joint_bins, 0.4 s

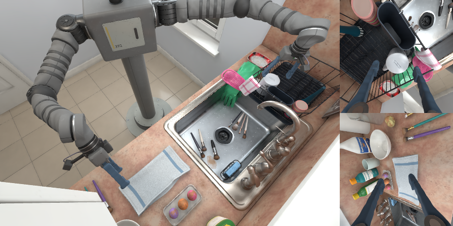R joints 79 28 -59 76 -144 93 78, 754 -135 1089, 53 26 -81, -73 -35 -59, 74. L joints 112 72 -103 60 -135 128 -82, 474 688 1073, -4 1 -100, -39 -92 0, 103. Camera 885 35 1745, -45 10 -89, 26 96 -2

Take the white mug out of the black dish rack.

128 128 128 128 128 128 128 152 103 135 137 137 148 97 153 212
